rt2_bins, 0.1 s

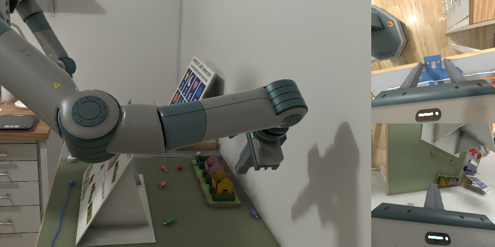R 691 -316 1022, -5 65 -76, -5 76 65, 0. L 221 591 822, 0 0 -100, 5 100 0, 70. Base. Camera 393 -1230 1412, 17 94 -29, 99 -16 5

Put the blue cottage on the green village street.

0 128 128 128 128 128 128 255 128 128 128 128 128 128 115 128 128 128
